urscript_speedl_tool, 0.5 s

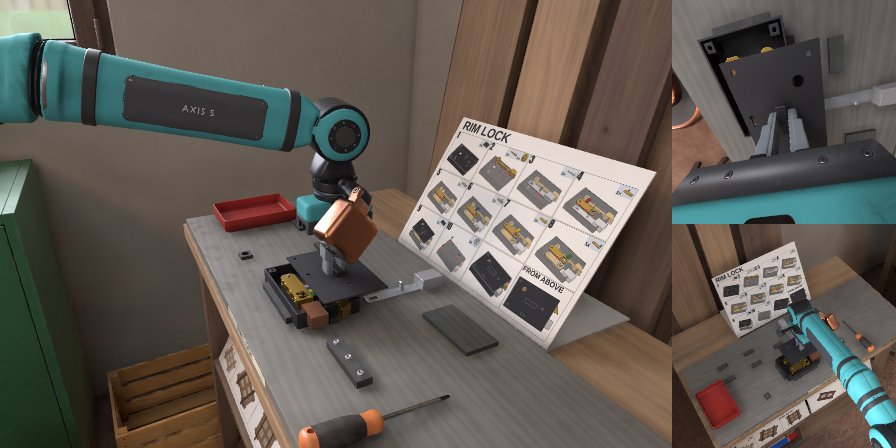R -2 385 699, 0 100 0, 90 1 44, 14. Camera 478, 0 41 91, 100 0 0

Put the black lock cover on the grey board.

speedl(in_tool([-0.125, 0.113, 0.006, 0.00, 0.00, 0.00]), a=5)
rq_move(255)
